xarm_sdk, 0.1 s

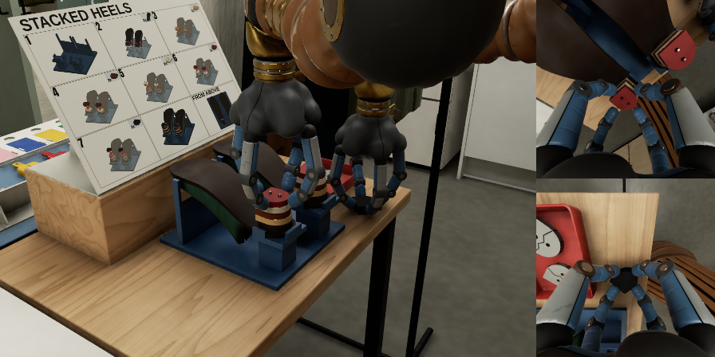R 359 -413 23, 0 0 -100, -64 77 0, 38, tips 0 -28 179, 29 0 179, 0 30 179, -30 0 179. L 420 -153 144, 0 0 -100, -10 -99 0, 50, tips 0 35 179, 35 0 179, 0 -35 179, -34 0 179. Camera 59 504 529, 45 -78 -44, -87 -49 -1
right.set_servo_cartesian([358.8, -413.2, 22.6, -179.9, 0.0, -140.2])
right.set_gripper_position(164)
right.move_thumb(0.0, -27.7, 178.8)
right.move_index(28.8, -0.1, 178.6)
right.move_middle(0.3, 29.5, 179.2)
right.move_ring(-29.8, -0.1, 178.6)
left.set_servo_cartesian([420.5, -153.0, 144.4, 180.0, 0.1, -5.8])
left.set_gripper_position(216)
left.move_thumb(0.0, 34.7, 178.9)
left.move_index(34.7, -0.4, 178.9)
left.move_middle(-0.1, -34.5, 179.1)
left.move_ring(-34.4, -0.1, 178.7)

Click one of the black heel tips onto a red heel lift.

right.set_servo_cartesian([359.1, -413.5, 22.5, -179.9, 0.0, -140.2])
right.set_gripper_position(100)
right.move_thumb(0.0, -18.8, 174.6)
right.move_index(16.6, -0.1, 172.8)
right.move_middle(-0.5, 14.5, 172.2)
right.move_ring(-16.8, 0.6, 172.6)
left.set_servo_cartesian([420.4, -152.7, 144.5, 180.0, 0.1, -5.8])
left.set_gripper_position(278)
left.move_thumb(0.0, 41.8, 178.9)
left.move_index(42.1, -0.4, 178.9)
left.move_middle(-0.1, -41.9, 179.2)
left.move_ring(-41.8, -0.1, 178.8)
